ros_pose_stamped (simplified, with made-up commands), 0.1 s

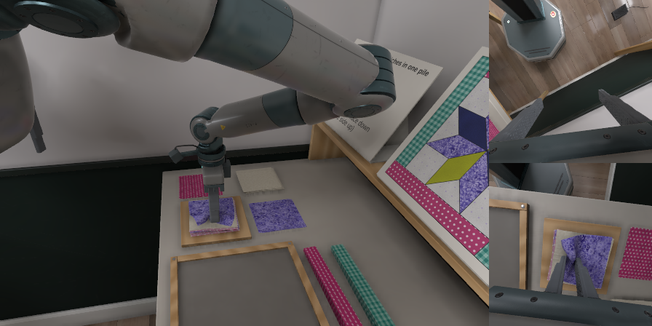R 433 -261 39, 0 0 -100, 95 30 0, 21. L 443 277 193, 0 0 -100, 0 100 0, 128. Base. Camera -222 -438 598, 85 13 -51, 15 -99 1
right_pose: {position: {x: 0.4327, y: -0.2606, z: 0.0391}, orientation: {x: 0.590, y: 0.808, z: 0.000, w: 0.002}}
right_gripper: {position: 0.0207}
left_pose: {position: {x: 0.4429, y: 0.2766, z: 0.1934}, orientation: {x: 0.000, y: -1.000, z: 0.000, w: 0.001}}
left_gripper: {position: 0.1280}
base: {forward: 0.0000, left: 0.0000, turn_left: 0.000}

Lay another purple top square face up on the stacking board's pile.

right_pose: {position: {x: 0.4307, y: -0.2608, z: 0.0382}, orientation: {x: 0.590, y: 0.808, z: -0.001, w: 0.002}}
left_pose: {position: {x: 0.4428, y: 0.2768, z: 0.1933}, orientation: {x: 0.000, y: -1.000, z: 0.000, w: 0.000}}
